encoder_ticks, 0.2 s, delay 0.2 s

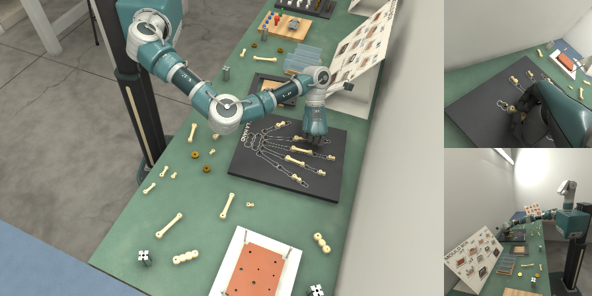R joints 70 34 -71 77 37 -108 119, 645 -250 19, 10 2 -100, 10 -99 -1, 0, tips 19 35 106, 19 54 108, 7 44 65, -10 42 58, -22 41 53. Torso joints 655. Base. Camera 439 -959 877, -10 59 -80, 99 16 -1
2844,2430,1245,2919,2469,816,3398,0,19,35,106,19,54,108,7,44,65,-10,42,58,-22,41,53,655,0,0,2048

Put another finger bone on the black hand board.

2844,2430,1245,2919,2469,816,3398,5,19,31,106,18,60,108,7,44,66,-10,42,59,-22,41,54,655,0,0,2048
